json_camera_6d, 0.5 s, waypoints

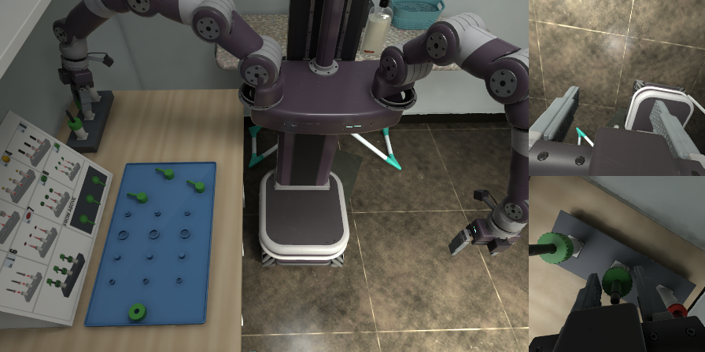R -562 -228 1074, -21 71 67, -66 -61 43, 45. L 552 192 921, -1 59 81, -100 -1 0, 94. Base. Camera 1633, 1 -59 -81
{"right": {"position": [-0.562, -0.228, 1.074], "rotation": [-0.719, 0.352, -0.600, -0.662, -0.611, 0.434], "gripper": 0.045}, "left": {"position": [0.552, 0.192, 0.921], "rotation": [-0.007, 0.811, -0.585, -1.000, -0.009, 0.000], "gripper": 0.094}, "base": [0.000, 0.000, 0.000]}

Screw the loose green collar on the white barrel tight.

{"right": {"position": [-0.562, -0.228, 1.075], "rotation": [-0.608, 0.436, -0.663, -0.773, -0.514, 0.371], "gripper": 0.028}, "left": {"position": [0.552, 0.192, 0.920], "rotation": [-0.007, 0.810, -0.586, -1.000, -0.010, -0.001], "gripper": 0.094}, "base": [0.000, 0.000, 0.000]}
